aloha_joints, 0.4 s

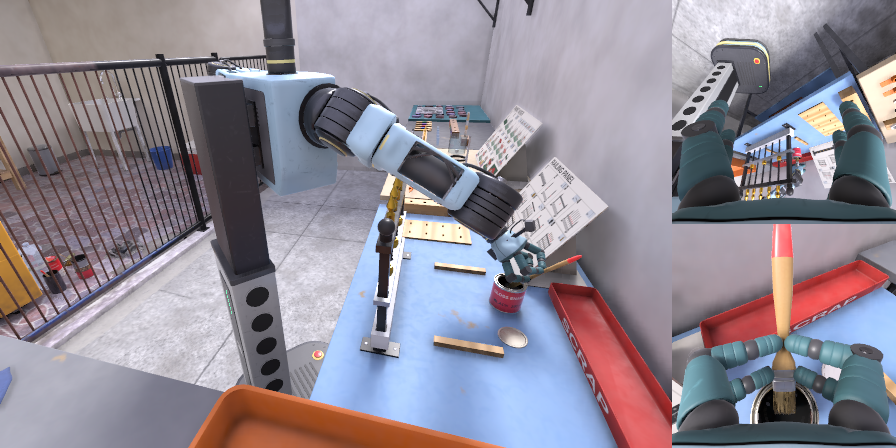R joints 49 49 -83 88 15 -98 -144, 489 -435 118, 21 -81 -54, -97 -25 0, 1, tips 19 -9 108, 19 8 108, -19 17 108, -19 -17 108. L joints 55 107 -61 107 -60 81 1, 341 439 304, 1 -38 -93, 100 3 0, 112, tips 18 66 131, 19 -66 131, -19 -66 131, -19 66 131. Torso joints 755. Base. Camera -243 -734 618, 44 77 -47, 86 -51 -3
[0.952, 1.861, -1.066, 1.867, -1.045, 1.417, 0.014, 1.00, 0.018, 0.066, 0.131, 0.019, -0.066, 0.131, -0.019, -0.066, 0.131, -0.019, 0.066, 0.131, 0.859, 0.851, -1.447, 1.530, 0.257, -1.715, -2.511, 0.01, 0.019, -0.009, 0.108, 0.019, 0.008, 0.108, -0.019, 0.017, 0.108, -0.019, -0.017, 0.108, 0.755, 0.000, 0.000, 0.000]

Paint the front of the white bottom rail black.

[0.952, 1.862, -1.066, 1.867, -1.044, 1.417, 0.014, 1.00, 0.018, 0.066, 0.131, 0.019, -0.066, 0.131, -0.019, -0.066, 0.131, -0.019, 0.066, 0.131, 0.829, 0.780, -1.466, 1.470, 0.235, -1.717, -2.471, 0.00, 0.019, 0.001, 0.099, 0.019, -0.006, 0.094, -0.019, 0.000, 0.096, -0.019, 0.000, 0.093, 0.755, 0.000, 0.000, 0.000]
